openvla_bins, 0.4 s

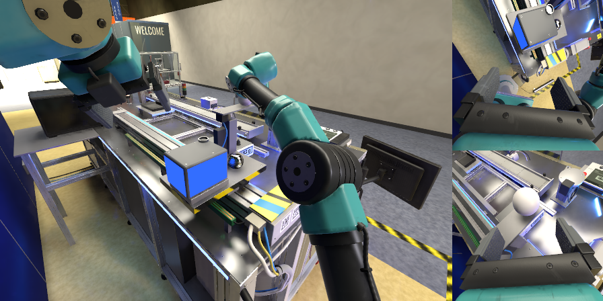R 96 -234 792, -5 7 100, 100 -3 6, 94. L -157 -75 343, 11 46 88, 96 -29 3, 94. Camera 1530, 0 -89 -46

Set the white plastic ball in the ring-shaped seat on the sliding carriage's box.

127 129 140 135 128 128 255 128 128 128 128 128 128 255
